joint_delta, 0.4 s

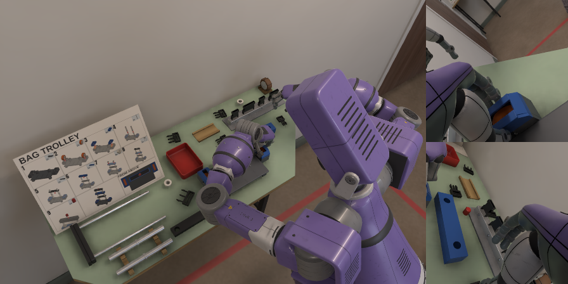R joints 15 66 19 114 74 -59 -14, 470 -384 112, 17 -3 -98, 89 44 14, 54, tips 15 12 124, 23 81 125, 6 81 125, -10 40 66. L joints 98 6 -82 86 79 -56 -34, 449 -191 63, 19 -6 -98, 26 96 -1, 34, tips 14 -22 124, 24 -71 125, 7 -72 125, -10 -43 56. Torso joints 409. Base. Camera 59 634 1223, 37 -49 -79, -77 -63 3

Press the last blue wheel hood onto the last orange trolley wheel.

R500500500500500500500500t500499500i500500500m500501500r500500500 L502502502506501498504501t500501500i500499500m500499500r500500500 B500500500
